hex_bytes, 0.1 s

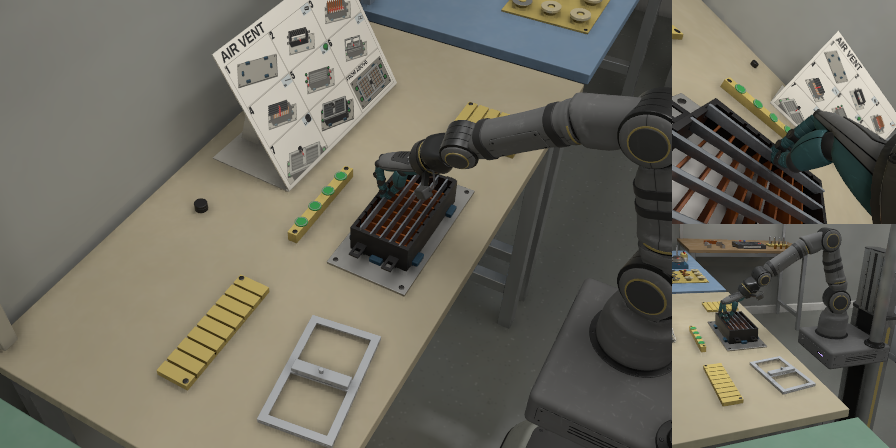R 75 993 1056, -13 99 8, -77 -15 62, 0, tips 12 35 105, 20 41 105, 5 44 105. Base. Camera 1922, -1 71 70, 100 2 0

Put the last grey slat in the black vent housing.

7FB7FE80C7BA7F981CFE5800800800800800800800800800800800800
